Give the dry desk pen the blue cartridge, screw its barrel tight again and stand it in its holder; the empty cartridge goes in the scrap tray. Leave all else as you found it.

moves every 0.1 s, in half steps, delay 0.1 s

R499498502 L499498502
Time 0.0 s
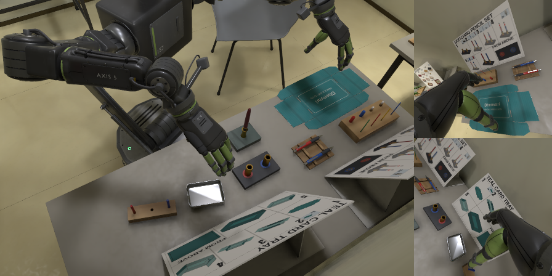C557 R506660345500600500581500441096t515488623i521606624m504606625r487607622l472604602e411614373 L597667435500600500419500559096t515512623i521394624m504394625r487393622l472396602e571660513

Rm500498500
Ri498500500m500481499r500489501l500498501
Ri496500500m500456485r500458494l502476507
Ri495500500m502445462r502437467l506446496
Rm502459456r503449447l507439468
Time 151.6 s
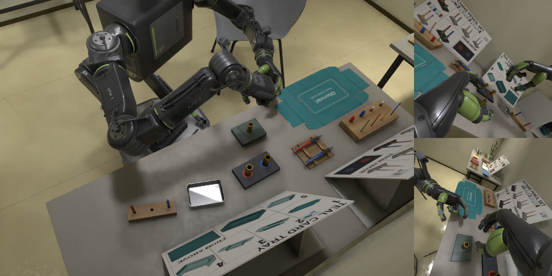C557 R541677400504599515598494518028t515525624i524568625m506569625r490540566l479539560e455666359 L551696429442510419419499558059t515490624i524416625m507416626r490459566l479461559e545714554

R493484496510504497500 L507524579508500492500
R493482496510504499500 L503530580510498491500
R491482496512504499500 L501532579511498489500
R491482496512506497500 L495532572513502488500
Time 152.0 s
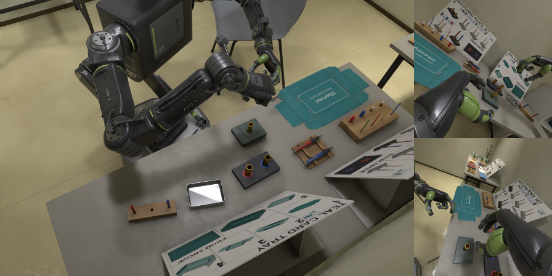C557 R540674400506597522599491514028t515525624i524568625m506569625r490540566l479539560e453666358 L553702447444519419418501557060t515491624i524416625m507416625r490459566l479461559e544695573

R491484496510506497500 L493534564514502490500
R491482496510504497500 L490540563515504494500
R491480496512504499500 L486548564519506495500
R489478497514506498500 L481554561521506501500
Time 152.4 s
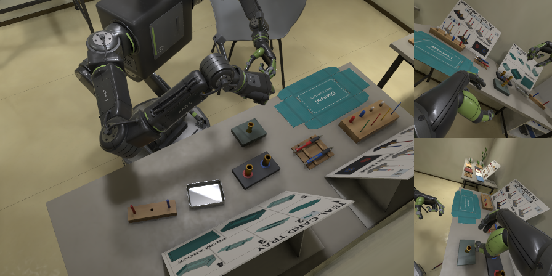C557 R538670399509595530599488510028t515525624i524568625m506569625r490540566l479539560e450667357 L552711462445531423419500558060t515491624i524416625m507416625r490459566l479461559e534689584

R488478495514506496500 L478556556523508508500
R489480497514506496500 L476560550525508514500
R491480498514506498500 L477560544526506518500e499468511
R491478498514506498500 L478558541527502522500
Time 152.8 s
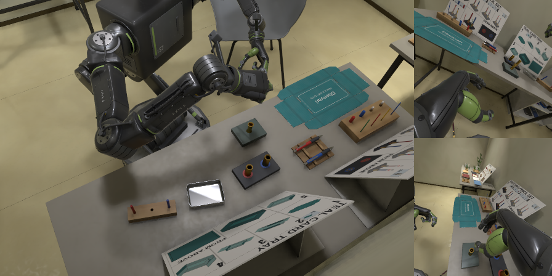C557 R536665399512591539599485504028t515525624i524568625m506569625r490540566l479539560e448668357 L547724475439541432422486561060t515491624i524416625m507416625r490459566l479461559e527685590

R491476496514506498500 L480554541525500524500
R491478496514506496500 L480554541525498524500e497488505
R489478499515506496500 L482552540525496522500e489504505
R489476499516506498500e482498496 L484552540525494522500e483512507
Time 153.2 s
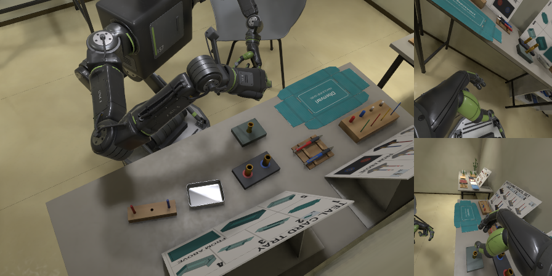C557 R535660399516586548599483498028t515525624i524568625m506569625r490540566l479539560e445668356 L542737484432542440427462556060t515491624i524416625m507416625r490459566l479461559e528680591

R489474497516506498500 L484550540525492522500e486508504
R491474498515506496500 L484548540524492520500e490504503
R493478498516506498500 L483550538524492520500e492504502
R493476498516506498500 L485548537526490520500
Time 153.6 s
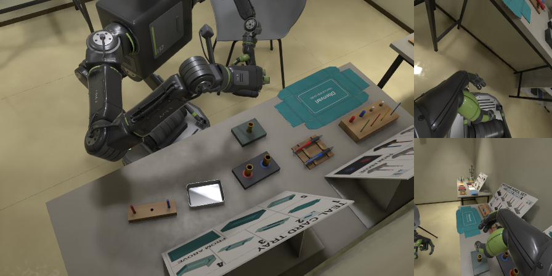C557 R533655399520579557598482491028t515525624i524568625m506569625r490540566l479539560e441668355 L539748493428540443432440543060t515491624i524416625m507416625r490459566l479461559e524682592

R492476500515506496500 L487546537526488518500
R490478501516506498500 L487548535526488518500
R490474501516508498500 L486544533526486518500
R489476499514508498500 L488544532527486515500
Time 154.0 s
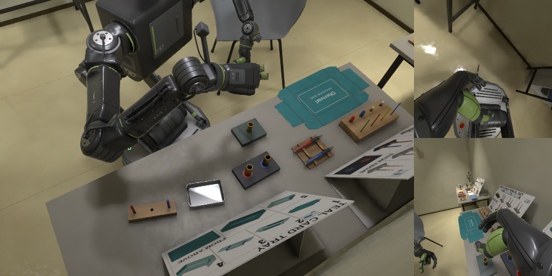C557 R531650400525572565597481484028t515525624i524568625m506569625r490540566l479539560e439668355 L536759502427540445440424525060t515491624i524416625m507416625r490459566l479461559e527680592

R489478499514506496500 L486546533526486514500
R491478498515506496500 L486544533526486514500e516500491
R489478499516506498500 L486544533526484514500
R489476499516506498500 L486544531526484512500
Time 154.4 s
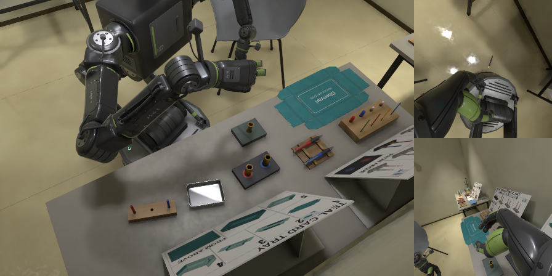C557 R530644400530563571595481476028t515525624i524568625m506569625r490540566l479539560e436668355 L533770509428543445448415502060t515491624i524416625m507416625r490459566l479461559e531679590

R490476501515506496500 L486544531528484511500
R492478500515506496500 L485540529527482509500
R492480500516506498500 L485538529527482509500
R492480500516506498500 L487536528527484507500
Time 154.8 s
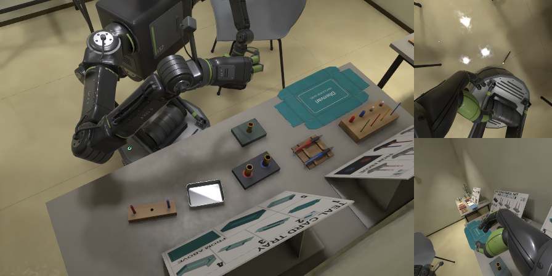C557 R528639400535554577594482470028t515525624i524568625m506569625r490540566l479539560e433669354 L530780516432548445457413478060t515491624i524416625m507416625r490459566l479461559e529684589

R492480500514506498500 L489536528528482505500
R494480500514506496500 L489536530528482505500
R493480498515506496500 L489534530528482505500
R491480498516506498500 L491532527528482503500
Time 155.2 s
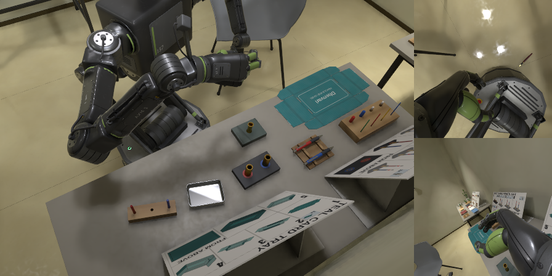C557 R526634401540544581592484463028t515525624i524568625m506569625r490540566l479539560e430669354 L527789523437556446466418454060t515491624i524416625m507416625r490459566l479461559e526689589

R490480501514506498500 L490532523527482501500
R492480502514506496500 L492532523529482500500
R492478502514506496500 L494530522529482498500
R492478502514506498500 L496528522528482497500
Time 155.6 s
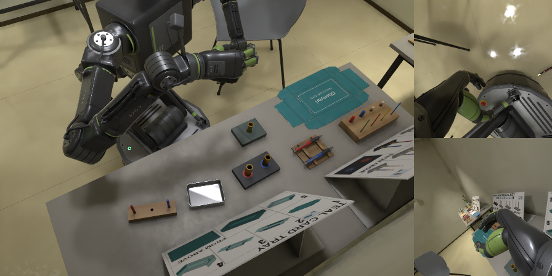C557 R525630401544534583590487458028t515525624i524568625m506569625r490540566l479539560e428669354 L525797529443566451475429434060t515491624i524416625m507416625r490459566l479461559e522696588

R491480505512506499500 L494528522528482497500
R491480505512506497500 L496526522528482495500
R492480502512506497500 L498524521527482493500
R492482500512504499500 L499522521527482491500
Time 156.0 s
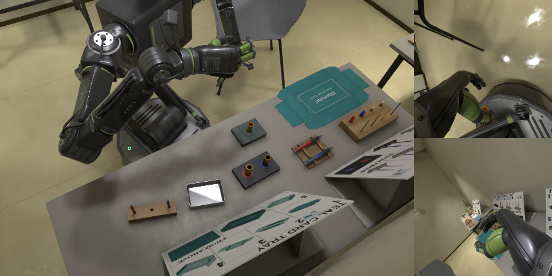C557 R523625402549525584587489452028t515525624i524568625m506569625r490540566l479539560e425668354 L525803534452577459484446418060t515491624i524416625m507416625r490459566l479461559e519703586

R494484500512504499500 L501520518528482488500
R496484499512504497500 L501520518527482486500
R496486499512504497500 L501518518525484485500
R496488499510504499500 L504514515525484485500
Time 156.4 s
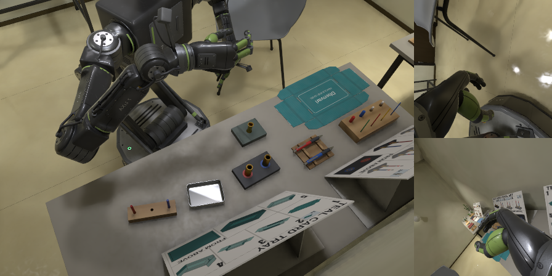C557 R522621402552516584585492448028t515525624i524568625m506569625r490540566l479539560e423668354 L525809539464588470493465407060t515491624i524416625m507416625r490459566l479461559e515709583

R496486499510504499500 L504510514524484483500
R496486501510504497500 L505508509524484481500
R497488503510504497500 L506508507521486480500
R498488501508504498500 L507506504520488480500e470534481
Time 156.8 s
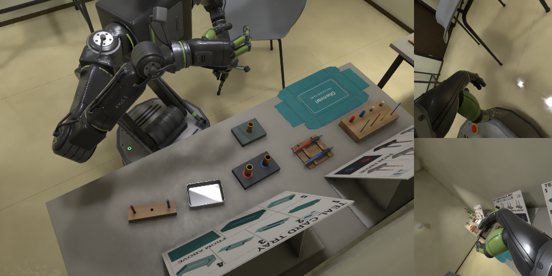C557 R521618403555509583584495445028t515525624i524568625m506569625r490540566l479539560e422667354 L527812543479596483501483401060t515491624i524416625m507416625r490459566l479461559e512715579

R498488499508504500500e492490500 L507504504518488483500e459534480
R496488499508504500500 L505502503514490484500
R496490499506504498500 L506500498511492487500e475520484
R498492501506502498500 L505500497508494490500
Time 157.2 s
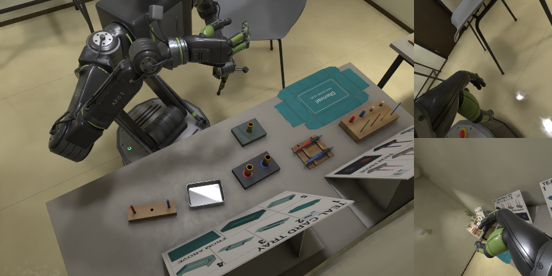C557 R520615403558503582582498442028t515525624i524568625m506569625r490540566l479539560e420665354 L529813544494600495508495400060t515491624i524416625m507416625r490459566l479461559e505721575

R498492501506502498500 L506498498506496492500e480514489
R500494500 L504498501505498495500
hold
R502498499
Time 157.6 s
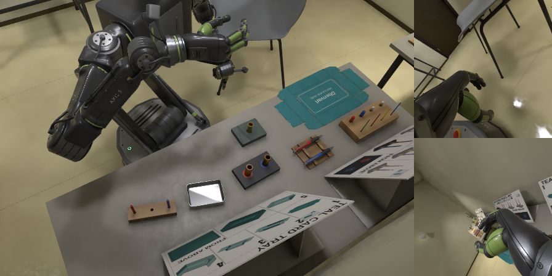C557 R519613403559500581581499441028t515525624i524568625m506569625r490540566l479539560e420665354 L530813544500600500512500401060t515491624i524416625m507416625r490459566l479461559e501724573

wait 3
R502500499
R506500498 L502500499
hold
hold
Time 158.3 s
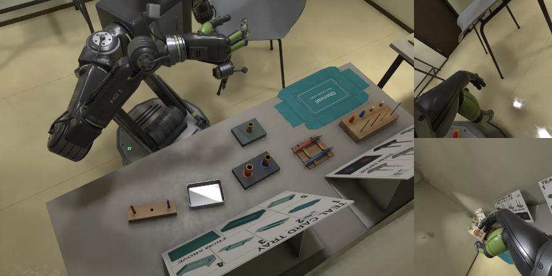C557 R519613403559500581581499441028t515525624i524568625m506569625r490540566l479539560e420665354 L530813544500600500512500401060t515491624i524416625m507416625r490459566l479461559e501724573

hold
R499500498 B500500499
B502497492
R502500499 B505493479
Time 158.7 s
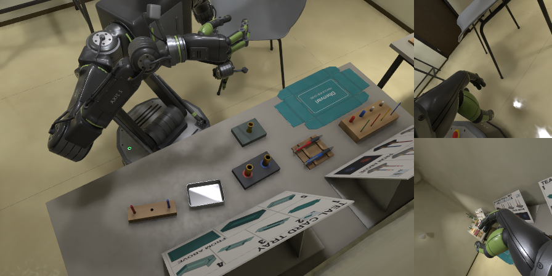C557 R519613403559500581581499441028t515525624i524568625m506569625r490540566l479539560e420665354 L530813544500600500511500401060t515491624i524416625m507416625r490459566l479461559e501724573

B508488466
L501498498 B511484455
R498500494502500499500 B514481446
B515478437
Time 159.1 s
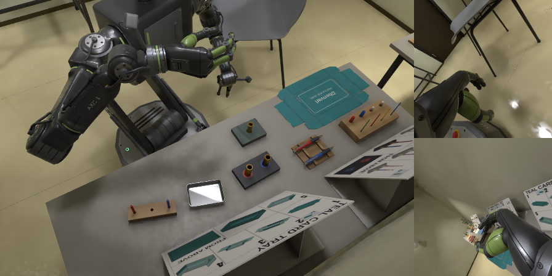C557 R510613389568500573573499432028t515525624i524568625m506569625r490540566l479539560e408665352 L537813528500600500500500400060t515491624i524416625m507416625r490459566l479461559e509724562

B516475431
B517474427
B518473425
B517474426
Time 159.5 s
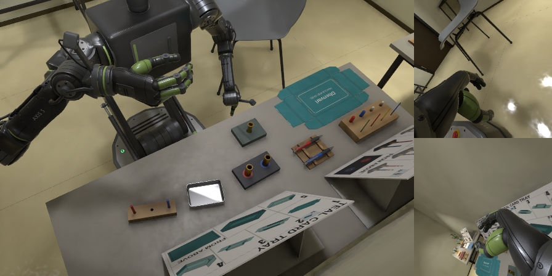C557 R486613365582499557557500418028t515525624i524568625m506569625r490540566l479539560e381665351 L543813495500600500479500402060t515491624i524416625m507416625r490459566l479461559e523724535

B516475429
B516476433
B514479441
B512483450
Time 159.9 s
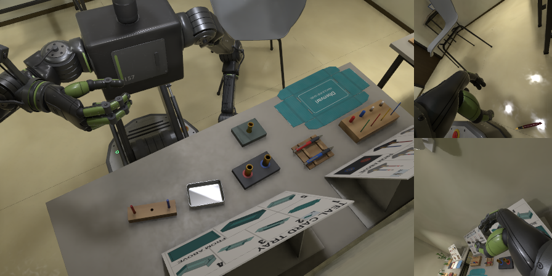C557 R459613347592499538538500408028t515525624i524568625m506569625r490540566l479539560e352665357 L542813463500600500458500409060t515491624i524416625m507416625r490459566l479461559e532724505

B510486460
B507490472
B503495484
hold
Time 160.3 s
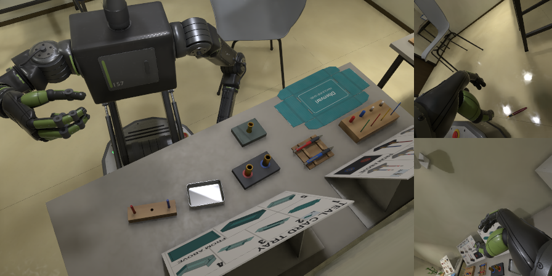C557 R443613340596499528528500404028t515525624i524568625m506569625r490540566l479539560e336665363 L539813446500600500448500414060t515491624i524416625m507416625r490459566l479461559e533724487

R505498503
hold
hold
hold
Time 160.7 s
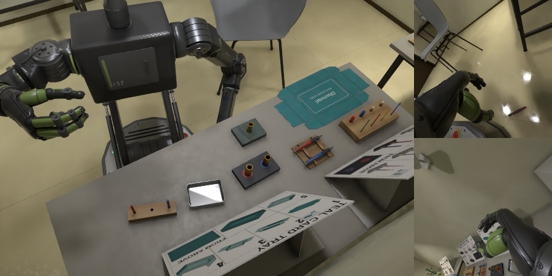C557 R444613341596500528528500404028t515525624i524568625m506569625r490540566l479539560e335665363 L539813446500600500448500414060t515491624i524416625m507416625r490459566l479461559e533724486

hold
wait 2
Lt500502500i499497500m499504499
Lt500508501i497490501m498521490
Lt500516500i494486500m499536472
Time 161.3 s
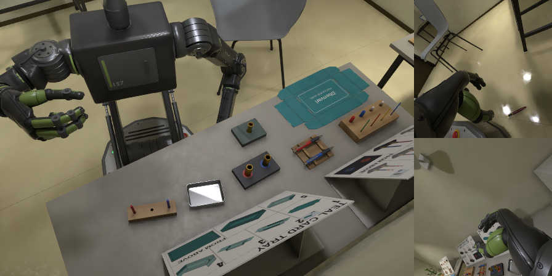C557 R444613341596499528528500404028t515525624i524568625m506569625r490540566l479539560e335665363 L539813446500600500448500414060t515492625i523414626m506418625r490459566l479461559e533724486

Lt500518498i494486499m500534456
Lt500513498i494488498
Lm501506481
Lm501502493
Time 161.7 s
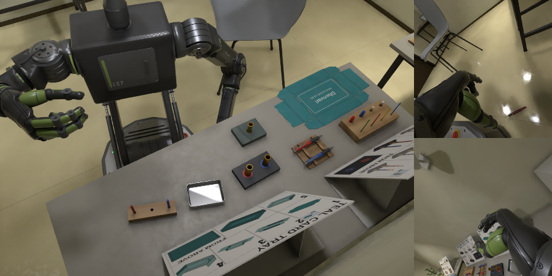C557 R444613341596499528528500404028t515525624i524568625m506569625r490540566l479539560e335665363 L539813446500600500448500414070t515511623i516396624m506456581r490459566l479461559e533724486

Lm501500495
Lm500499496
R501504498 L500504500
R501512498e500514500 L500512500e500514500
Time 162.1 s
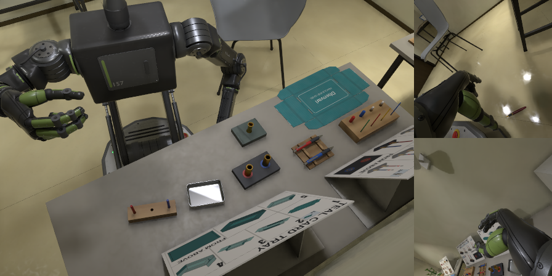C557 R444613341596499528528500404028t515525624i524568625m506569625r490540566l479539560e335665363 L539813446500600500448500414071t515512623i515396624m506457575r490459566l479461559e533724486

R500524500e500526500 L499522498e501526502
R500532500e502536499 L499532498e502534501
R499540498e500540500 L500540500e500540500
R501548498e497544503 L502548499e498544499
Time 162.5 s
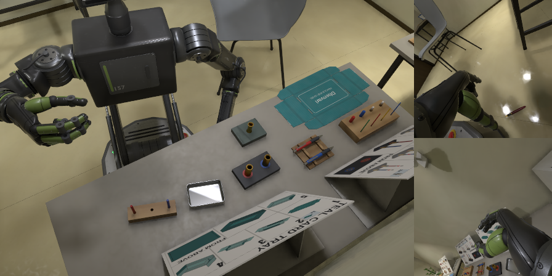C557 R443620341596499528528500404028t515525624i524568625m506569625r490540566l479539560e335670364 L539820446500600500448500414071t515512623i515396624m506456574r490459566l479461559e533729486

R501550498e497544503 L500548500e497544497
R501544498e499542502 L500542500e498542499
R500538500e500540500 L500540500e500540500
R500540500e500542500 L500540500e500542500
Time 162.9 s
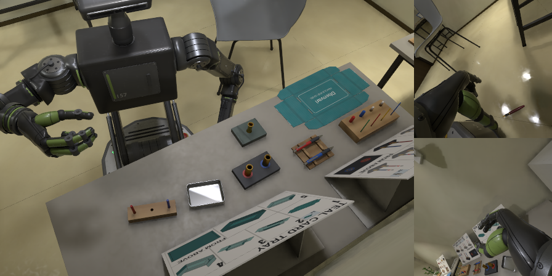C557 R444630341596499528528500404028t515525624i524568625m506569625r490540566l479539560e335680364 L539830446500600500448500414071t515512623i515396624m506456574r490459566l479461559e533739485

R501542498e500542500 L500540500e500542500
R501542498e500542500 L500540500e500542500
R499542498e500542500 L500542500e500542500
R499540498e500542500 L499540498e500542500
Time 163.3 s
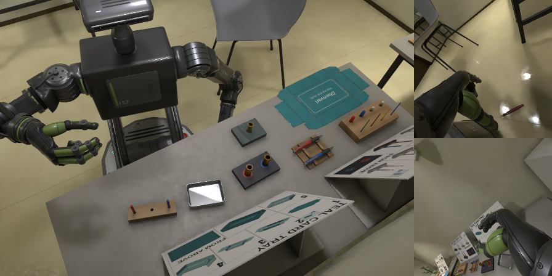C557 R444640341596499528528500404028t515525624i524568625m506569625r490540566l479539560e335689364 L539839446500600500448500414071t515512623i515396624m506456574r490459566l479461559e533748485

R502538499e502540499 L499538498e500540500
R502540499e500540500 L502540499e500540500
R501540498e500540500 L502540499e500540500
R501538498e500540500 L500538500e500540500
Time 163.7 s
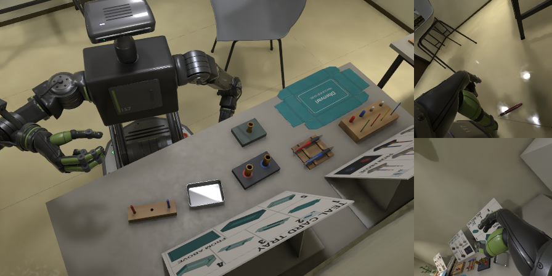C557 R444649341596499528528500404028t515525624i524568625m506569625r490540566l479539560e335699364 L539849446500600500448500414071t515512623i515396624m506456574r490459566l479461559e533758485

R501538498e502540499 L500538500e500540500
R499542498e500542500 L500540500e500540500
R499538498e500540500 L500536500e500538500
R501536498e500536500 L499536498e500538500
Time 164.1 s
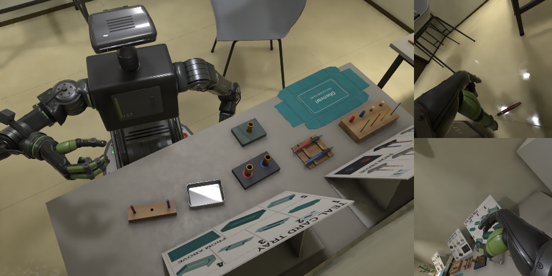C557 R443658341596499528528500404028t515525624i524568625m506569625r490540566l479539560e335708364 L539857446500600500448500414071t515512623i515396624m506456574r490459566l479461559e533766485

R501536498e500536500 L500536500e500538500
R501538498e500538500 L500538500e500538500
R499534498e502536499 L500534500e502536501
R500526500e505534495 L500526500e505534503
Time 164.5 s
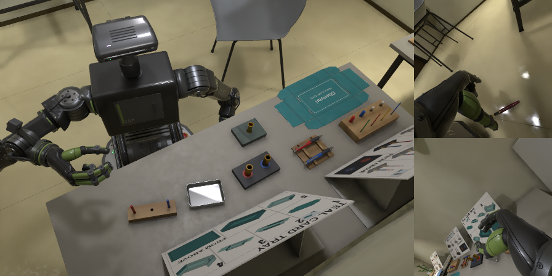C557 R444666341596499528528500404028t515525624i524568625m506569625r490540566l479539560e335716364 L539866446500600500448500414071t515512623i515396624m506456574r490459566l479461559e533775485

R502516499e505524495 L500516500e505524505
R501506498
hold
hold
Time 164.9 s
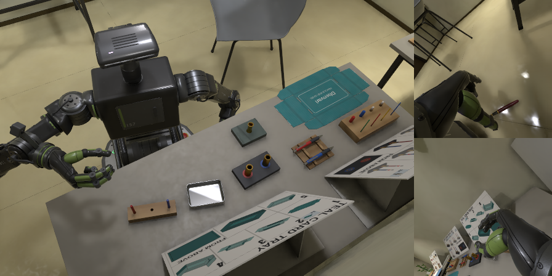C557 R443668341596499528528500404028t515525624i524568625m506569625r490540566l479539560e336721363 L539868446500600500448500414071t515512623i515396624m506456574r490459566l479461559e534780486

hold
R501502498
Lt500495501i500505501
L499508498t500489501i500512501
L499518498t500486501i500512501e481512497
L499526498t500487500i500508499e466518499
